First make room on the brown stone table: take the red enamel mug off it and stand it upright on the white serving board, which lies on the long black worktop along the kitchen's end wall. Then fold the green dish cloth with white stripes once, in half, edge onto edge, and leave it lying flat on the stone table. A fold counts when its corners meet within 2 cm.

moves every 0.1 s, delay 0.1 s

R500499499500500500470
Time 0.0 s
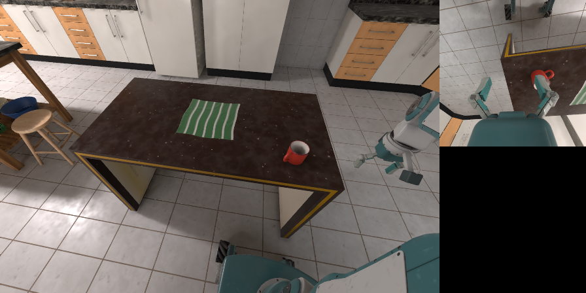C550 R607605324499600499403500526070

R498503506502501499500
R494509517506502498500
R490516530510503497500
R487521541514504495500
R485525548516505494500
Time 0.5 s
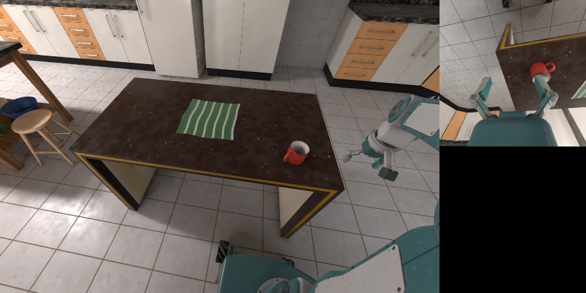C550 R604611334503599509404501529066

R483528552518506494500
R483528552518506494500
R484528551517505494500
R488529547515504495500
R492530543513503496500
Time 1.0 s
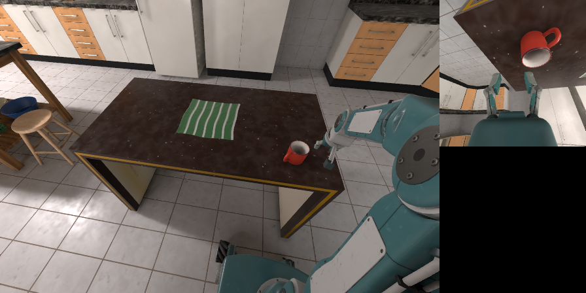C550 R596628362517591537408501539040

R498527533508502497500
R504525523504501499500
R505517513
hold
hold
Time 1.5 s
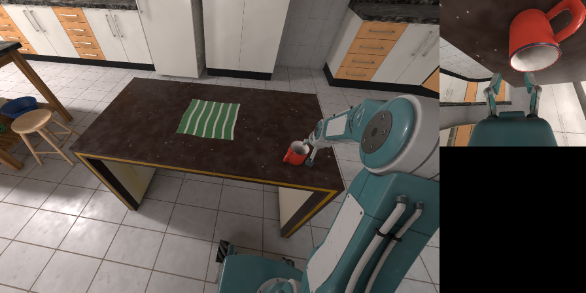C550 R596641376521587545409500542040

R501498499
hold
hold
R501497498
hold
hold
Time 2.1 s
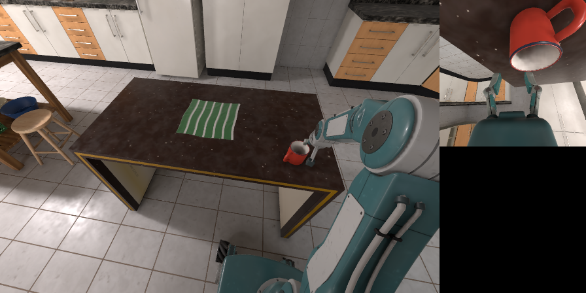C550 R596640376521586546409500542040

R501501499
R501512499
R501523499
R501526499
R501523499500500500500
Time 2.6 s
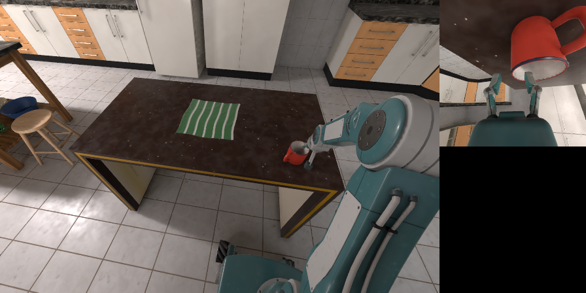C550 R597646376521587546409500542040

R501513499
hold
R500499499
hold
hold
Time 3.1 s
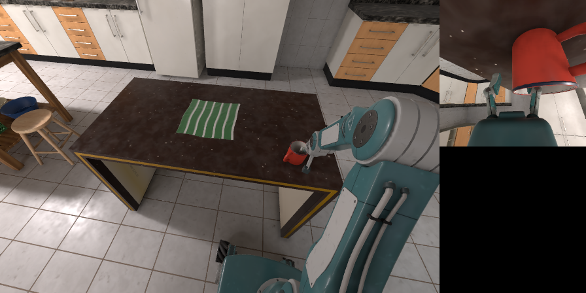C550 R597653376521587545409500542040

R500498499
hold
hold
R500498499
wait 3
R500498499500500500460
hold
hold
R500499499
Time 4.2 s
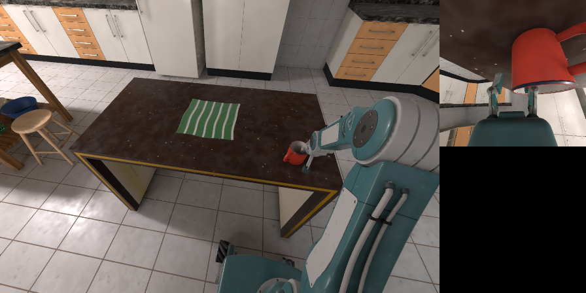C550 R597653376521587545409500542024

hold
hold
R500491498
R500477498500499500500
R498461496500497500500
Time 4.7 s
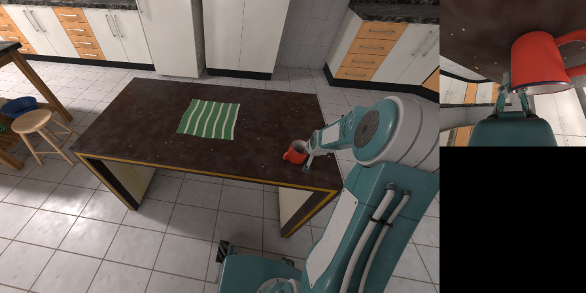C550 R597652376521587545409500542005

R495451493500494500500
R490446487500489500500
R485445480500483500500
R481445474500479500500
R479445471500476500500
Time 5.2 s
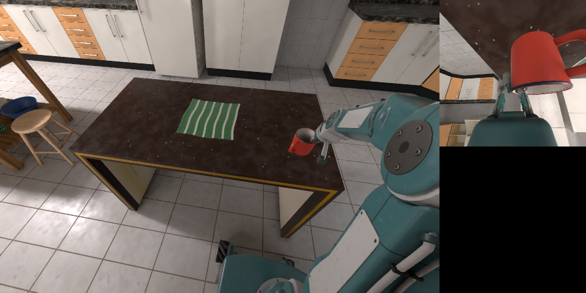C550 R592626370513587548403500525005

R480450473500477500500
R483460478499481501500
R489473485499487501500
R495487492500494500500
R499496497500498500500
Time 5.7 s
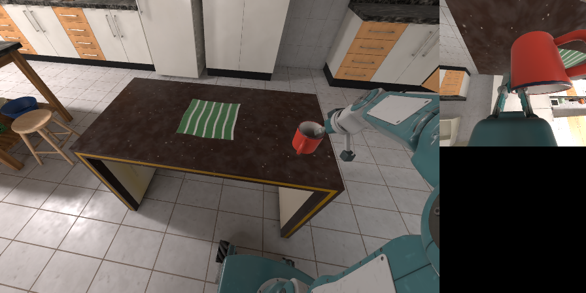C550 R582603358494587549401500488005

hold
hold
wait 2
B500497500
B501492500
B502485501
